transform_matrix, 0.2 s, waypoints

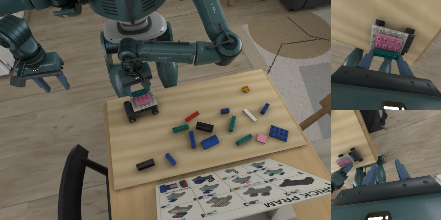R 340 -271 242, 0 0 -100, -2 -100 0, 50. L 303 -24 97, 0 0 -100, 18 -98 0, 62. Base. Camera 793 21 752, -50 5 -86, 18 98 -4
right matrix: 1.000 -0.021 0.002 0.340 -0.021 -1.000 -0.002 -0.271 0.002 0.002 -1.000 0.242; gripper: 0.050
left matrix: 0.983 0.182 -0.001 0.303 0.182 -0.983 0.002 -0.024 0.000 -0.002 -1.000 0.097; gripper: 0.062
base: 0.000 0.000 0.000

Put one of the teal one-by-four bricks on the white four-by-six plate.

right matrix: 1.000 -0.022 0.002 0.340 -0.022 -1.000 -0.001 -0.271 0.002 0.001 -1.000 0.242
left matrix: 0.983 0.182 0.000 0.304 0.182 -0.983 0.002 -0.024 0.000 -0.002 -1.000 0.094; gripper: 0.051
